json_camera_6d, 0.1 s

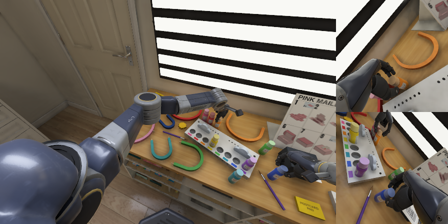R 493 241 547, 0 70 72, 2 -72 70, 28, tips 15 24 124, 24 67 126, 6 65 125, -10 43 56, -22 42 51. L 299 36 746, 0 70 71, -70 51 -50, 36, tips 15 -21 124, 24 -72 125, 6 -72 125, -10 -41 65, -22 -39 58. Base. Camera 656, 0 -70 -72
{"right": {"position": [0.493, 0.241, 0.547], "rotation": [-1.000, -0.009, 0.013, 0.016, -0.717, 0.696], "gripper": 0.028, "thumb": [0.015, 0.024, 0.124], "index": [0.024, 0.067, 0.126], "middle": [0.006, 0.065, 0.125], "ring": [-0.010, 0.043, 0.056], "little": [-0.022, 0.042, 0.051]}, "left": {"position": [0.299, 0.036, 0.746], "rotation": [0.712, 0.502, -0.490, -0.702, 0.507, -0.500], "gripper": 0.036, "thumb": [0.015, -0.021, 0.124], "index": [0.024, -0.072, 0.125], "middle": [0.006, -0.072, 0.125], "ring": [-0.010, -0.041, 0.065], "little": [-0.022, -0.039, 0.058]}, "base": [0.000, 0.000, 0.000]}

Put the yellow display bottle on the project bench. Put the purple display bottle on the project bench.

{"right": {"position": [0.492, 0.241, 0.546], "rotation": [-1.000, -0.010, 0.013, 0.016, -0.718, 0.696], "gripper": 0.038, "thumb": [0.015, 0.019, 0.124], "index": [0.024, 0.073, 0.126], "middle": [0.006, 0.072, 0.125], "ring": [-0.010, 0.042, 0.060], "little": [-0.022, 0.041, 0.054]}, "left": {"position": [0.299, 0.036, 0.746], "rotation": [0.712, 0.502, -0.490, -0.702, 0.508, -0.500], "gripper": 0.036, "thumb": [0.015, -0.021, 0.124], "index": [0.024, -0.072, 0.125], "middle": [0.006, -0.073, 0.125], "ring": [-0.010, -0.040, 0.066], "little": [-0.021, -0.039, 0.059]}, "base": [0.000, 0.000, 0.000]}
